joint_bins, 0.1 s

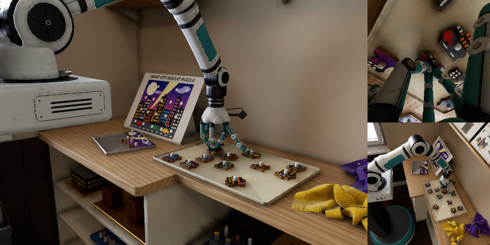R joints -10 58 84 0 38 -166, 654 103 33, 0 0 -100, -100 7 0, 8, tips 0 -12 146, 110 -36 132, 7 10 146, -7 9 146, -110 -36 132. Torso joints 776. Base. Camera -81 -649 371, 60 77 -23, 79 -62 0

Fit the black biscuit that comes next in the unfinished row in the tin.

127 124 130 128 130 134 0 128 129 128 126 129 130 128 128 128 128 128 128 130 129 130 128 128 128 128
